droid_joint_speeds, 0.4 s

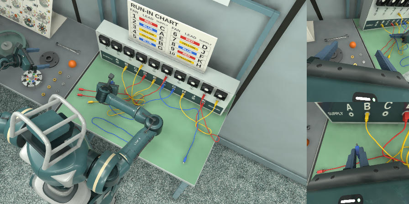R joints 83 14 -93 103 -141 74 78, 517 59 79, 67 23 -71, 32 -95 0, 11. L joints 79 111 -75 120 -60 38 -28, 416 413 210, 75 -39 -53, -46 -89 0, 110. Torso joints 359. Base. Camera -130 -476 1593, 39 16 -90, 47 -88 4

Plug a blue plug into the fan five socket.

[0.18, 0.50, 0.17, 0.46, 0.21, 0.27, 0.06, 1.00, 0.00, 0.00, 0.00, 0.00, 0.00, 0.00, 0.00, 0.00, 0.000, 0.000, 0.000, 0.000]
